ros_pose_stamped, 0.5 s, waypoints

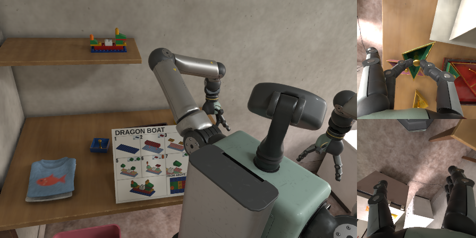R 484 -26 217, 0 0 -100, 0 100 0, 126, tips 0 -75 145, 23 74 147, 0 74 147, -23 74 147. L 384 454 149, -9 -22 -97, -92 39 0, 10, tips 0 15 145, 23 -86 142, 0 -13 147, -23 -89 140. Base. Camera -514 -231 929, 59 60 -55, 75 -66 8
right_pose: {position: {x: 0.4843, y: -0.0259, z: 0.2167}, orientation: {x: 0.000, y: -1.000, z: 0.001, w: 0.001}}
right_gripper: {position: 0.1261}
right_thumb: {thumb_x: 0.0000, thumb_y: -0.0753, thumb_z: 0.1451}
right_index: {index_x: 0.0230, index_y: 0.0737, index_z: 0.1467}
right_middle: {middle_x: 0.0000, middle_y: 0.0737, middle_z: 0.1467}
right_ring: {ring_x: -0.0230, ring_y: 0.0737, ring_z: 0.1467}
left_pose: {position: {x: 0.3843, y: 0.4544, z: 0.1488}, orientation: {x: 0.549, y: -0.827, z: 0.069, w: 0.100}}
left_gripper: {position: 0.0102}
left_thumb: {thumb_x: 0.0000, thumb_y: 0.0151, thumb_z: 0.1447}
left_index: {index_x: 0.0230, index_y: -0.0864, index_z: 0.1417}
left_middle: {middle_x: 0.0000, middle_y: -0.0128, middle_z: 0.1467}
left_ring: {ring_x: -0.0230, ring_y: -0.0887, ring_z: 0.1402}
base: {forward: 0.0000, left: 0.0000, turn_left: 0.000}

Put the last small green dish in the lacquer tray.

right_pose: {position: {x: 0.4847, y: -0.0260, z: 0.2165}, orientation: {x: 0.000, y: -1.000, z: 0.001, w: 0.001}}
right_index: {index_x: 0.0230, index_y: 0.0736, index_z: 0.1468}
right_middle: {middle_x: 0.0000, middle_y: 0.0736, middle_z: 0.1468}
right_ring: {ring_x: -0.0230, ring_y: 0.0736, ring_z: 0.1468}
left_pose: {position: {x: 0.3148, y: 0.5904, z: 0.1414}, orientation: {x: 0.304, y: -0.945, z: 0.030, w: 0.114}}
left_gripper: {position: 0.0000}
left_thumb: {thumb_x: 0.0000, thumb_y: 0.0043, thumb_z: 0.1400}
left_index: {index_x: 0.0230, index_y: -0.0901, index_z: 0.1389}
left_middle: {middle_x: 0.0000, middle_y: 0.0040, middle_z: 0.1397}
left_ring: {ring_x: -0.0230, ring_y: -0.0885, ring_z: 0.1405}
